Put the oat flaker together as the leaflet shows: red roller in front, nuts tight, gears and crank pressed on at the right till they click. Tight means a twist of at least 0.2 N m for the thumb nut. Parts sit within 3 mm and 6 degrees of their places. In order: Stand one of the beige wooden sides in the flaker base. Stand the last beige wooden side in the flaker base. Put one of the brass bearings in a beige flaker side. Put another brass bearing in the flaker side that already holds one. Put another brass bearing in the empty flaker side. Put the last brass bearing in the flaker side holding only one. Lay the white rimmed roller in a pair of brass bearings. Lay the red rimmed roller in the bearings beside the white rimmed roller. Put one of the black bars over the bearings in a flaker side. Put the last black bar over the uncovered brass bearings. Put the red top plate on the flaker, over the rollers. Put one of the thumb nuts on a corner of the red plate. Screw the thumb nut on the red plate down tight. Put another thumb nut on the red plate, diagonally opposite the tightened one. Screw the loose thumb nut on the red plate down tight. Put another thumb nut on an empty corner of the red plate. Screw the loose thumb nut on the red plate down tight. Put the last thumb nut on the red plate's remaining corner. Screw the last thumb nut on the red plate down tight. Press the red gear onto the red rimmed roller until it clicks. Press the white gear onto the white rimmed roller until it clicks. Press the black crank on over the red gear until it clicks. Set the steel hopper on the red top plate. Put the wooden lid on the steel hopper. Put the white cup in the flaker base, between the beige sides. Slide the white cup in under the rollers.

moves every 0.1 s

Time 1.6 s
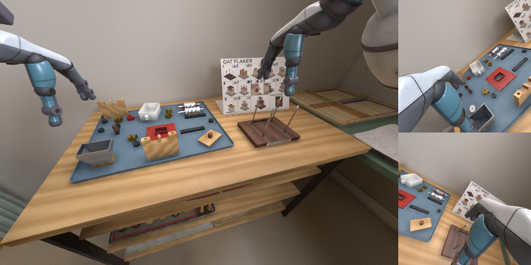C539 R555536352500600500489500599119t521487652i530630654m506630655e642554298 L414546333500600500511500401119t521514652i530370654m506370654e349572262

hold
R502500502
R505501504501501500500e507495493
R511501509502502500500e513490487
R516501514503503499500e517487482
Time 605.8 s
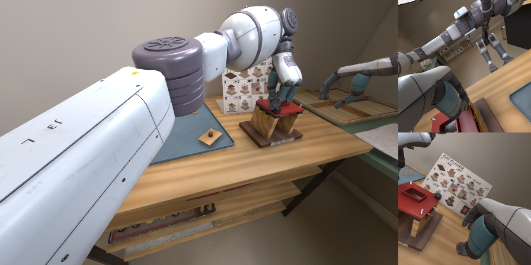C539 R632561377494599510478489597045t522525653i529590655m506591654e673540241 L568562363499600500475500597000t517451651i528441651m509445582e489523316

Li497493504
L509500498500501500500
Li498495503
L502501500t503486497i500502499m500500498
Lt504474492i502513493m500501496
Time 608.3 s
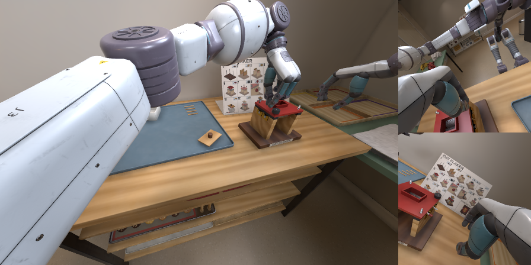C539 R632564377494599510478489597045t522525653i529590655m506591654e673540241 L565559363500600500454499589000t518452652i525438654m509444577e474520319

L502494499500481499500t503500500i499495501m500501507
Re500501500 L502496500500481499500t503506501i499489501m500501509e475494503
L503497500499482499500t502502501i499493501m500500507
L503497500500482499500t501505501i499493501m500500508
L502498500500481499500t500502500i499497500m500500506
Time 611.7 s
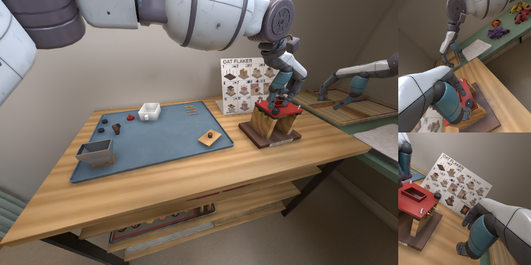C539 R632563377494599510478489597045t522525653i529590655m506591654e673540241 L571559362500600501404500472022t521471653i523413655m509445593e442493313

L500506499
L500506499
L500506499
L500506499
L500505500
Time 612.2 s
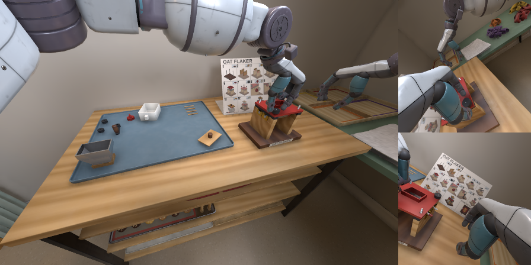C539 R632563377494599510478489597045t522525653i529590655m506591654e673540241 L571562361500600501404500472022t521471653i523413655m509445593e441495314

L500504501
L500504501
hold
L500501500
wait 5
Lt500496500i500503500
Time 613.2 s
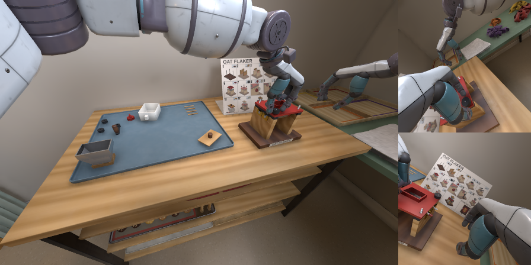C539 R632563377494599510478489597045t522525653i529590655m506591654e673540241 L571563362500600501404500472021t521471653i523413655m509445593e441496314

Lt500493500i500506500
hold
Lt500495500i501506500
Lt500496500i501506500
Lt500496500i501506500
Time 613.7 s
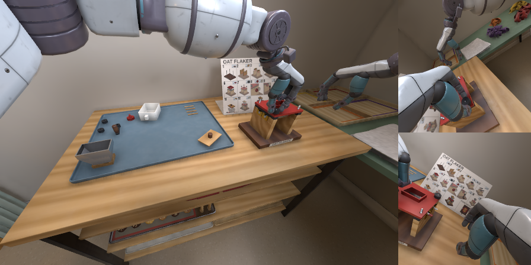C539 R632563377494599510478489597045t522525653i529590655m506591654e673540241 L571563362500600501404500472010t522464654i523421655m509445593e441496314

Lt500498499i500503499
Lt501487496i502513496m500501498
Lt502477492i504523491m500501496
Lt503471490i505528489
Lm500500496
Lm500500496
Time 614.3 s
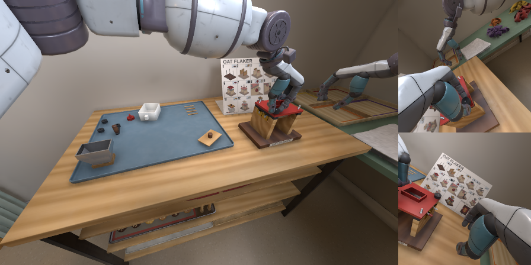C539 R632563377494599510478489597045t522525653i529590655m506591654e673540241 L571563362500600501404500472007t522462653i524423655m509446588e441496314

Lm500500496
Lm500500496
hold
Lm500500496
hold
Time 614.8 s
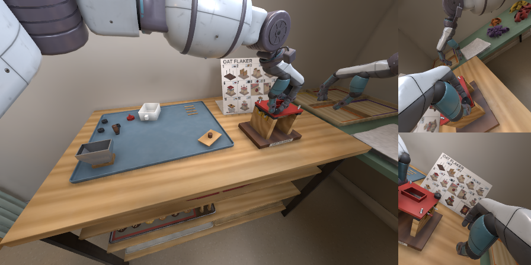C539 R632563377494599510478489597045t522525653i529590655m506591654e673540241 L571563362500600501404500472007t522462653i524423655m509446583e441496314

hold
L500500500500502500500m500499498
L500500500500504500500
L500500500500505500500
L500500500499505500500
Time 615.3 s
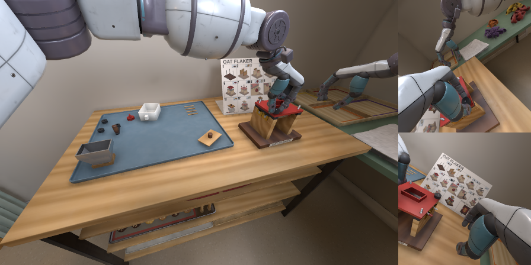C539 R632563377494599510478489597045t522525653i529590655m506591654e673540241 L571563362500600501403500476008t522462653i524423655m509445579e441498315

L500500500499505500500
L500500499500505500500
L500499499500505500500
L500499499500505500500
L501500499500505500500
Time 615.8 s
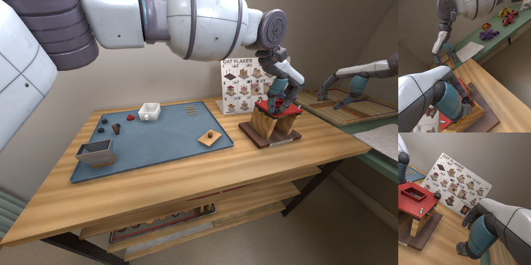C539 R632563377494599510478489597045t522525653i529590655m506591654e673540241 L571563362500600500401500484008t524462653i523423655m509445579e441502316

L501500499500505500500
hold
Lt499472490i505528489m500499499
hold
hold
L500500499500503500500
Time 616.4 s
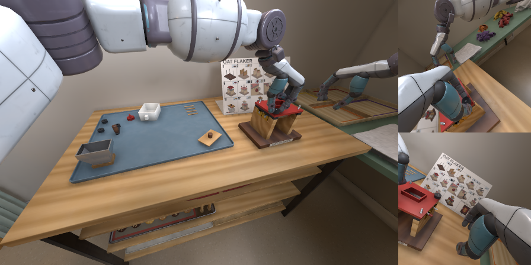C539 R632563377494599510478489597045t522525653i529590655m506591654e673540241 L571563362500600501401500488008t525462653i523423655m509444578e441504317

L500500499500504500500
L500500499500505500500
L500500499500505500500t497472490
L500500498500505500500e503504502
L500500498500505500500
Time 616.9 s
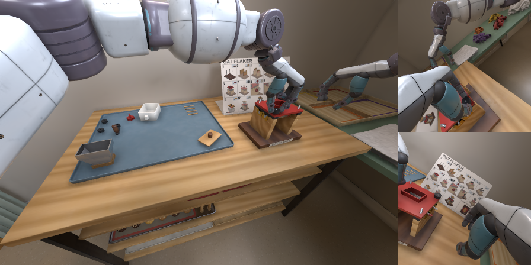C539 R632563377494599510478489597045t522525653i529590655m506591654e673540241 L571563362500600501400500495008t525462653i523422655m509444578e442507318

L500500499499505500500
L500500499499505500500
hold
hold
hold
Lt495473490i505529489
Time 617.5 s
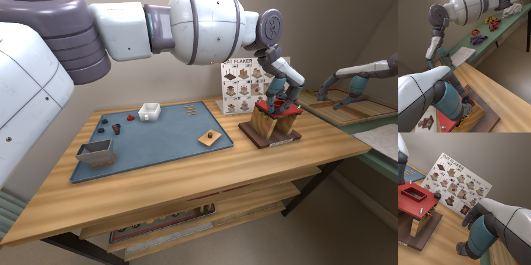C539 R632563377494599510478489597045t522525653i529590655m506591654e673540241 L571563362500600500400500499008t525462653i523422655m509444578e442509319

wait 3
Lt497486496i503515495
Lt500501500i500501500
Li500499500
hold
Lt499500500i500500499
Lt500501500i500500499
Lt499505500i499496500m500500501
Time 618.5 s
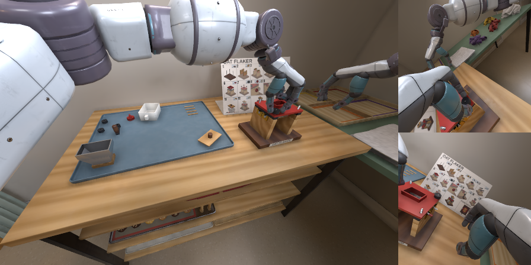C539 R632563377494599510478489597045t522525653i529590655m506591654e673540241 L571563362500600500400500500013t525464653i523419655m509444578e442509319

Lt498508500i499493500m500501506
Lt497506500m500500507
Lt498502500i500498500m500500507
Lt498500500m499500507
Lm499500504
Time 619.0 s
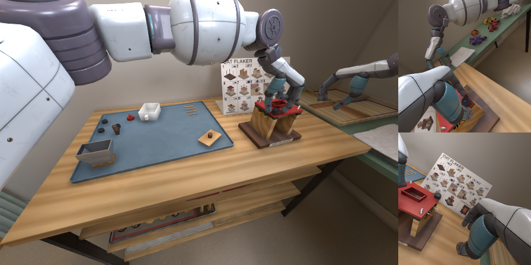C539 R632563377494599510478489597045t522525653i529590655m506591654e673540241 L571563362500600500400500500021t522470653i523414655m509445588e442509319

Lm500500503
Lm500500502
Lm500500502
Lm500500502
hold
L500496500m500501502
L500489499
L499481499e501489497
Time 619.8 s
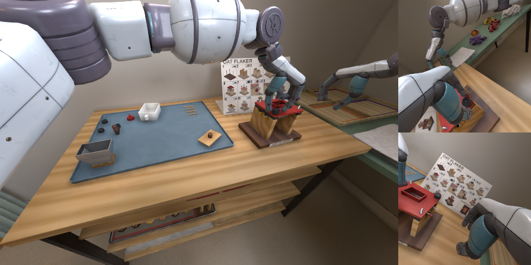C539 R632563377494599510478489597045t522525653i529590655m506591654e673540241 L571561361500600500400500500021t522471653i523414655m509446593e443508319

L497475500
L491477501500497500500
L483486501500491500500
L474493503500486500500e472477488
L465496504500484500500
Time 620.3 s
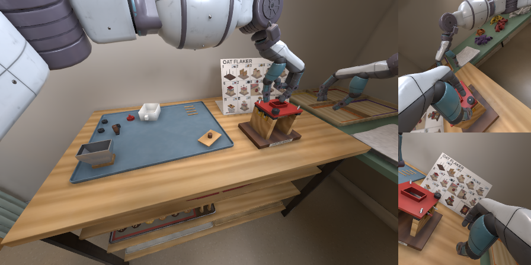C539 R632564377494599510478489597045t522525653i529590655m506591654e673540241 L565553362500600500401500489020t522471653i523414655m509446593e436500315

L458498505500484500500
L453499507500484500500
L451500508500484500500e456496487
L450500507500485500500
L451501505499486500500e460492482
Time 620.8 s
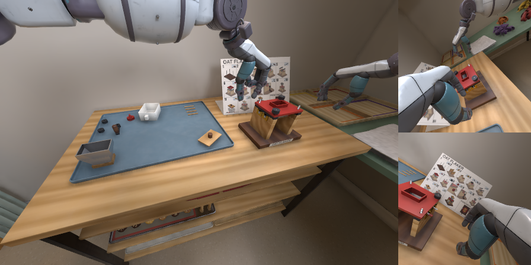C539 R632563377494599510478489597045t522525653i529590655m506591654e673540241 L540552365500600501408501461020t522471653i523414655m509446593e413494307

L453501503499487501500e463496483
L455500502500488501500e463505486
L454501504500489501500
L451500505500489500500e463507483
L450500504500489500500e462512483
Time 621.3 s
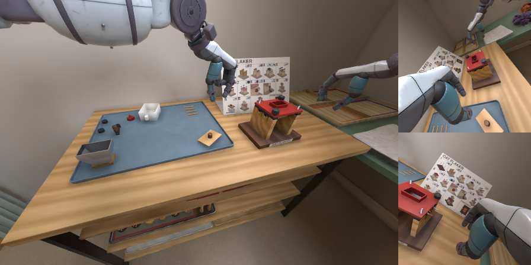C539 R632564377494599510478489597045t522525653i529590655m506591654e673540241 L515553367500600500419500441020t521471653i523414655m509446593e393496298

L449501504500489501500i500499500
L449503504500489501500
L450504504499489501500t500501500e467511479
L449504505499489500500e467517480
L448504505500488500500
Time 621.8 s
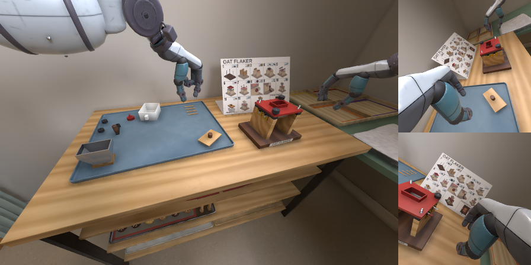C539 R632563377494599510478489597045t522525653i529590655m506591654e673540241 L488554369500600500433500426021t521471653i523413655m509446593e374502288

L448504503500488501500
L449504502500489501500t500501500i499499500e474505475
L451504502500489501500
L451505503500489501500
L450506504499489501500
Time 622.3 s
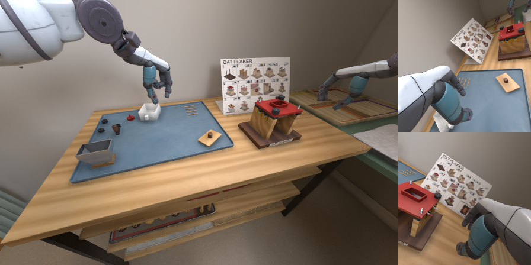C539 R632563377494599510478489597045t522525653i529590655m506591654e673540241 L461556370500600500450500413023t521472653i522412655m509446593e360507274

L449507505500489500500t500501500i500499500e478519479
L449507504500488500500
L450508503500488501500
L452506502500489501500
L453507502500489501500i500499500e485507478
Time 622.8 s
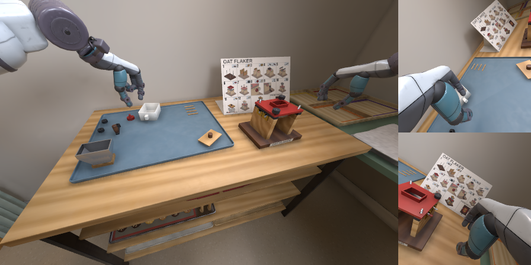C539 R632563377494599510478489597045t522525653i529590655m506591654e673540241 L435559372500600500469500405024t521473653i522412655m509446593e349515262

L452507503500489501500
L453508503500490500500
L455512503500491500500e489509482
L457516503500492501500
L458520503500493501500
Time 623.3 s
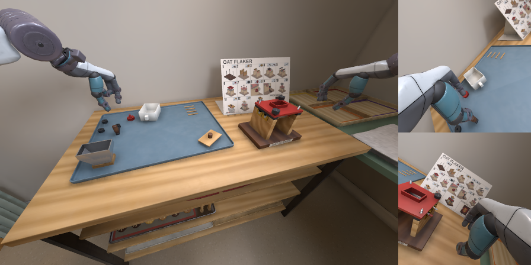C539 R632564377494599510478489597045t522525653i529590655m506591654e673540241 L410565374500600500486500401024t521473653i522411655m509446593e343520252

L457526503500493500500e491512484
L456528503500492500500
L459526503500493501500
L465523503500494501500
L474519502500495501500
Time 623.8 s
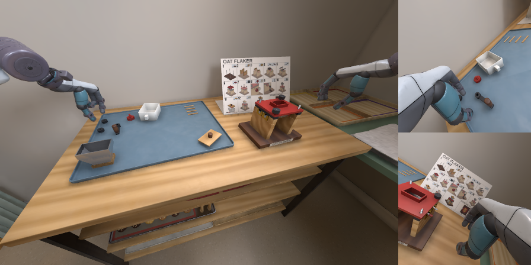C539 R632563377494599510478489597045t522525653i529590655m506591654e673540241 L389578375500600499499499400024t521473653i522411655m509446593e339526245

L482514502501497500500
L490509501501498500500
hold
hold
hold
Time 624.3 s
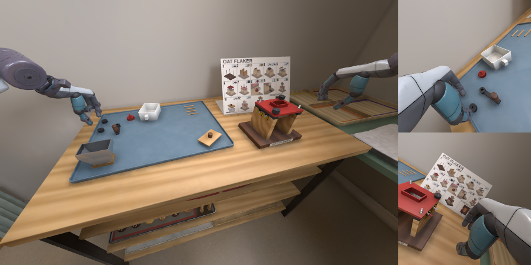C539 R632563377494599510478489597045t522525653i529590655m506591654e673540241 L384582375500600500502500400024t521473653i522411655m509446593e338529243

L500500500
hold
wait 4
L499503500
L499506500
L498509500e500500500
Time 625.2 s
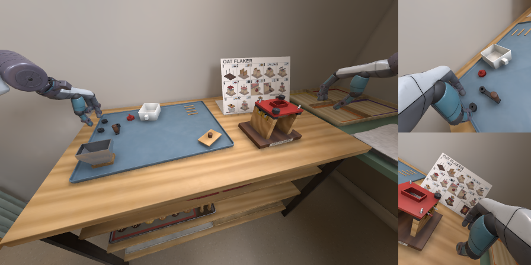C539 R632563377494599510478489597045t522525653i529590655m506591654e673540241 L383584375500600500502500400024t521473653i522411655m509446593e338529243

L498512501
L498516502
L499521502
L499519502
L499517500
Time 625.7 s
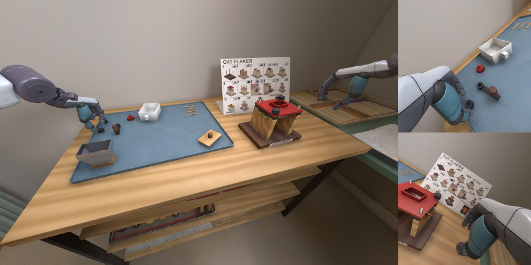C539 R632564377494599510478489597045t522525653i529590655m506591654e673540241 L383593376500600500502500400024t521473653i522411655m509446593e338532244

L499511499
L500507499
hold
L500501500
hold
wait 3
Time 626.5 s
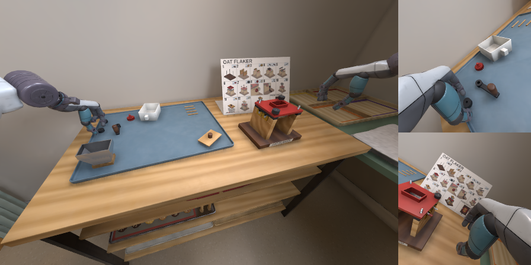C539 R632564377494599510478489597045t522525653i529590655m506591654e673540241 L382596376500600500502500400024t521473653i522411655m509446593e337533244

Re500501500 L500501500e501496501
L500502500
L500503500
L499504499
L499504499
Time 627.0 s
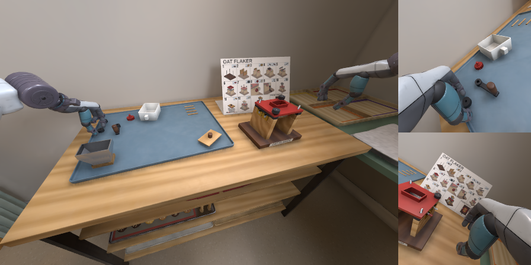C539 R632563377494599510478489597045t522525653i529590655m506591654e673540241 L382597376500600500502500400024t521473653i522411655m509446593e337532244

L500503499
L500502500
L500502501
hold
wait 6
L501500501t500498500i500502500
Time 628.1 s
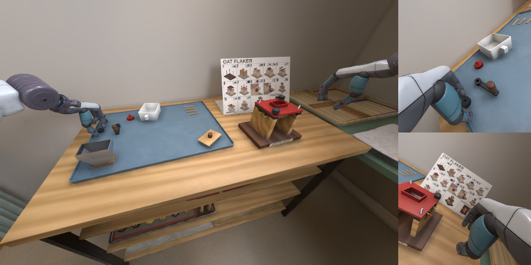C539 R632563377494599510478489597045t522525653i529590655m506591654e673540241 L382598376500600500502500400024t521473653i522411655m509446593e337532244

L502500501t500494499i500506499m500500498
Lt500497500i500503500m500499500
Lt500496500i500505500m500500501
Lt500497500m500500501
Lt500496500i501505500
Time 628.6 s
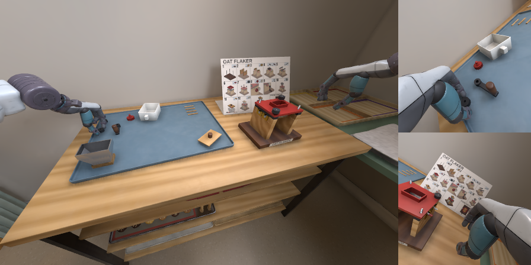C539 R632563377494599510478489597045t522525653i529590655m506591654e673540241 L383598376500600500502500400016t521467653i523417655m509446593e338532244

Lt500496500i501505500
Lt500496500i501505500
Lt500496500i500505500
Lt500500499i500501500
Lt500497499i500504499m500500499
